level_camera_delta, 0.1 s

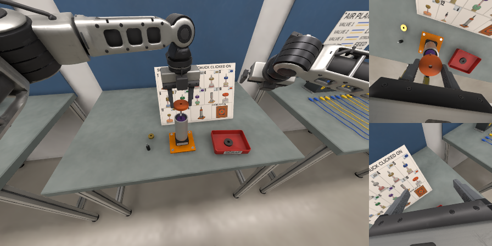R 278 224 427, 23 65 73, 95 0 -30, 110. L -13 267 358, 0 100 0, 98 0 17, 54. Base. Head 0 46. Camera 509, 0 72 70, 100 0 0

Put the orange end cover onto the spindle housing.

R500500500500500500501 L499503500500500500488 B500500500 E499500
